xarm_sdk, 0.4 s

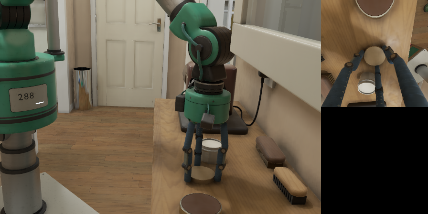R 923 65 15, 0 0 -100, -16 -99 0, 67. Camera 1340 -518 397, -66 69 -30, 71 70 4
arm.set_servo_cartesian([922.8, 65.1, 15.1, 179.8, 0.1, -9.4])
arm.set_gripper_position(442)

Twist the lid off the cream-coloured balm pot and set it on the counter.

arm.set_servo_cartesian([922.0, 65.4, 14.7, 179.8, 0.1, -9.4])
arm.set_gripper_position(569)
